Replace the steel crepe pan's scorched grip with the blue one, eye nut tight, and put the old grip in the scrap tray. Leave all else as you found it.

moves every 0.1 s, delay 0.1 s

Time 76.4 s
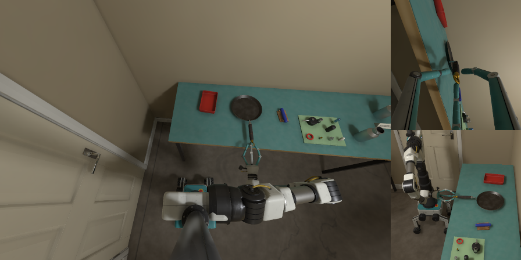C566 R595750333510500599566426493038t500476700i520512699m476516699e639678256

R499499498
R499498496m502498500
R501499490500499505500
R503499485501498511500
R504500483502497526500
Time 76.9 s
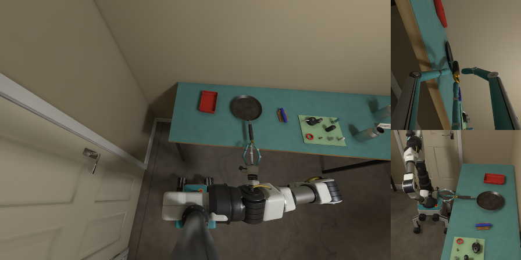C566 R595750333510500599567426493035t500476699i520512699m479512699e639677256

R504499485504498541500
R502499490505499554500
R500498494505500561500
R499499496505500564500
R499499498505500565500
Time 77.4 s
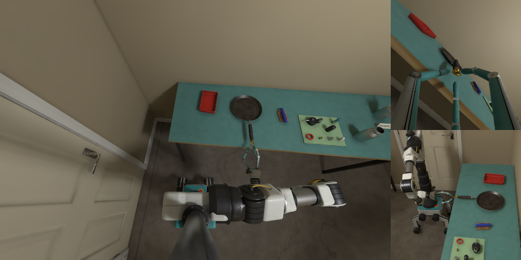C566 R597751327507500600597478493035t500476699i520512699m479512699e640676253

R499499498505500565500
R499498498505500565500
R499498498505500565500e500499501
R498498498505500565500
R498499499505500565500
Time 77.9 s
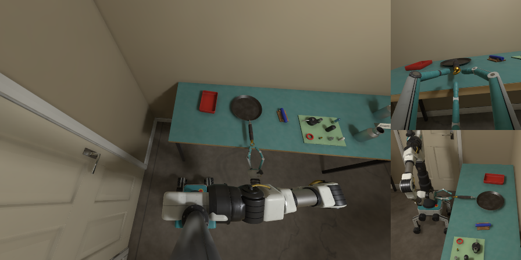C566 R597751326507500600573568495035t500476699i520512699m479512699e640676252

R499499499505500565500
R499499499505500565500
R499499500505500565500
R498499500504500565500
R499499499504500565500e500498501
